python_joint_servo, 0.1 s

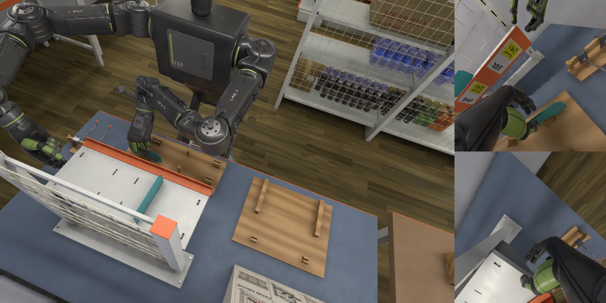R joints 95 52 -99 78 121 -71 109, 547 -208 991, 1 92 -39, 4 -39 -92, 30, tips 15 24 124, 23 69 126, 6 69 126, -10 40 66, -22 40 59. L joints 79 -2 -99 112 45 -107 110, 350 -76 891, 0 11 -99, -100 -1 0, 18, tips 15 -30 125, 23 -63 125, 6 -64 126, -10 -40 66, -21 -39 60. Torso joints 415. Base. Camera 734 313 1632, -55 -11 -83, -36 93 11
right.servo_j([1.650, 0.900, -1.731, 1.363, 2.119, -1.240, 1.902])
right.gripper.move(0.030)
right.move_thumb(0.015, 0.024, 0.124)
right.move_index(0.023, 0.069, 0.126)
right.move_middle(0.006, 0.069, 0.126)
right.move_ring(-0.010, 0.040, 0.066)
right.move_little(-0.022, 0.040, 0.059)
left.servo_j([1.375, -0.028, -1.721, 1.960, 0.780, -1.869, 1.915])
left.gripper.move(0.018)
left.move_thumb(0.015, -0.030, 0.125)
left.move_index(0.023, -0.063, 0.125)
left.move_middle(0.006, -0.064, 0.126)
left.move_ring(-0.010, -0.040, 0.066)
left.move_little(-0.021, -0.039, 0.060)
torso.move(0.415)
base.move(0.000, 0.000, 0.000)

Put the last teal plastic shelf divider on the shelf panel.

right.move_middle(0.006, 0.070, 0.126)
right.move_little(-0.021, 0.039, 0.059)
left.servo_j([1.365, -0.027, -1.734, 1.953, 0.766, -1.859, 1.916])
left.move_middle(0.005, -0.064, 0.125)
